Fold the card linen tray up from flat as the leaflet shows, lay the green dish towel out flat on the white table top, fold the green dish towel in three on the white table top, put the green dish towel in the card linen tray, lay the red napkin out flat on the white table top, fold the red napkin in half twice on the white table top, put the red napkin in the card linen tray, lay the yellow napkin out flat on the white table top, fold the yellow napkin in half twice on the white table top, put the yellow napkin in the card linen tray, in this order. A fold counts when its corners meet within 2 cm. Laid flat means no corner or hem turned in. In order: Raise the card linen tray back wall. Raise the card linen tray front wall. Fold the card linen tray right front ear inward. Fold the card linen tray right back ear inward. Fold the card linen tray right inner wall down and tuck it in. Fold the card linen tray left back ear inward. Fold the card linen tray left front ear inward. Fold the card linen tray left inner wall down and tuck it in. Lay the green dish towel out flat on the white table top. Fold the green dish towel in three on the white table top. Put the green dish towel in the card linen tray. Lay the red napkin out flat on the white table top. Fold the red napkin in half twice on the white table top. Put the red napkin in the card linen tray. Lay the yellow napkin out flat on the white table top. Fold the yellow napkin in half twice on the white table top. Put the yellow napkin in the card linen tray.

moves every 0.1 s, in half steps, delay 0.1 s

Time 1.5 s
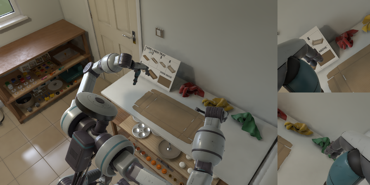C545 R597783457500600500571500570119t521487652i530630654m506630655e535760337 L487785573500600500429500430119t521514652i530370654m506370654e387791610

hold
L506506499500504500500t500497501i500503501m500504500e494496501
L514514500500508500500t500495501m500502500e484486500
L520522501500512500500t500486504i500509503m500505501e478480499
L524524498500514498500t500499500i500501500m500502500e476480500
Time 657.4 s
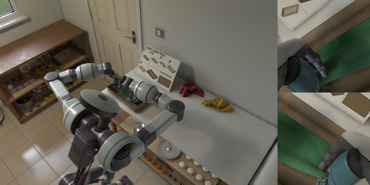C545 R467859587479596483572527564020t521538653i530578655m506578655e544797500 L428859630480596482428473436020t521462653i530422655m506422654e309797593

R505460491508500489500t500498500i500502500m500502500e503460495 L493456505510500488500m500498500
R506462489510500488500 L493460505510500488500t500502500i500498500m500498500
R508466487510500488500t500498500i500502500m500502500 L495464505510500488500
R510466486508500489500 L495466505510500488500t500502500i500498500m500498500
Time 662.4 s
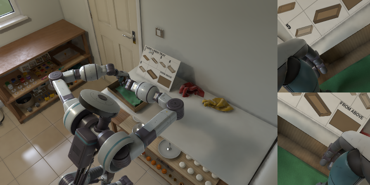C545 R484863602500600500575500566042t521527653i530589655m505589655e543794501 L445863647500600500425500433041t521472653i530411655m505411655e315799597

Rt500502500i499497499m500497499 Lt500499501i500502500m500502500
R500500498t501504499i499496499m500498499 Lt500498500m500501500
R497498496t500502500i500497500m500498500 L498500498t501493499i500505499m500503499
R495498497t500503500i500497500m500497500 L495500497t501488498i500508499m500505499
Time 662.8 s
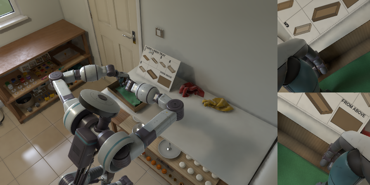C545 R484866602500600500575500566038t521529653i530587654m505588654e543796501 L445865647500600500425500433039t521472653i530413655m505412655e315800597

R495498497t500503500i500499500m500499500 L495500497t500500501i500501500m500501500
R495500497t500499500i500499500m500499500 L495500497t499501501i500502501m500503501
R495500497t500502500i500496500m500497500e498492502 L495498497i500499500m500500501
R497500496t500503500m500495500 L495498497t500494498i500505499m500503499
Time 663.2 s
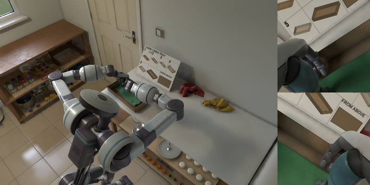C545 R483865601500600500575500566033t521532653i530585654m505586654e543796501 L444865646500600500425500433031t522467653i530417655m505415654e314800596

R497500496t500505500i500495500 L497500496t500498500i500503500m500503500
R497500496i500495500m500495500 L497500496t500496500i500503500m500505500
R495500497t500504500i500495500m500495500 L497500496t500499501i500503501
R495500497i500495500m500495500 L495500497t500497500i500504500m500505500
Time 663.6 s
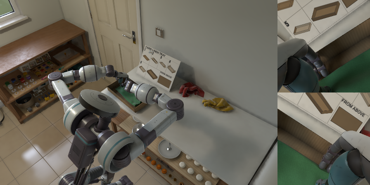C545 R482865600500600500575500566024t521535653i530579655m506581654e543795501 L443865645500600500425500433024t521464653i530420654m506419655e313800596

R495500497t500504500i500495500m500495500 L495500497t500497500i500505500m500505500
R495500497i500495500m500495500 L495500497t500496500i500506500m500505500
Rt500503500i500495500m500495500 L495500497i500505500m500505500
R496502499t500503500i500494500m500495500 Lt500496500i500505500m500505500
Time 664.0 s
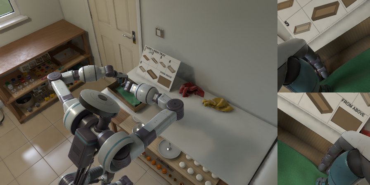C545 R481865600500600500575500566014t522539653i530573655m506574654e543795501 L443865644500600500425500433014t522460653i530426655m506425655e313800595

R495502497t500504500i500494500m500495500 L498500498t500496500i500506500m500505500
Rt500504500i500494500m500495500 Lt499496500i500505500m500506500
Rt500504501i500494500m500495500 Lt499496500i500506500m500506500
Rt500504500i500494499m500495500 Lt500496500i500506499m500506499
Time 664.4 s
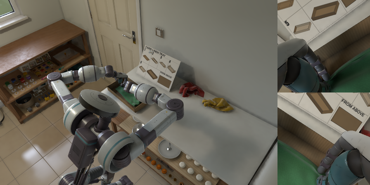C545 R481865599500600501575499566004t522543653i530567655m505568655e543795501 L442865644500600500425500433004t522456653i530432655m506431655e312799595

Rt500505500i500495499m500494500 Lt500495500i500506499m500506499
Rt500506499 Lt500494500
Rm500496499 Lt501493498i499505498m501503499
Rt500504499m500498499 L498502500t501485495i499510496m501506497
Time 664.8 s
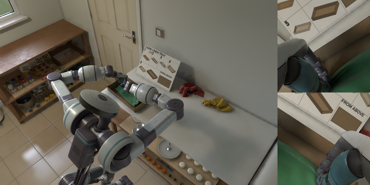C545 R481865599500600501575499566000t522545654i530563655m505563655e543795501 L442865644500600500425500433000t521455654i530435655m505436655e312799595

Rt500508498i500494498m501496498 Lt502479492i499515494m501508496
Rt501514495i499490496m501495497 Lt502479493i499515495
Rt502518494i499488495m501493497
hold
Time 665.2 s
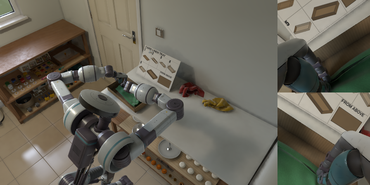C545 R481865599500600501575499566000t521548653i530560654m506562655e543795501 L442865644500600500425500433000t521455654i531436655m506437655e312799595

hold
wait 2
R498496498 L500492498502500500500
R493488495502500498500 L497482494502500498500
R491480491 L493474491504500497500
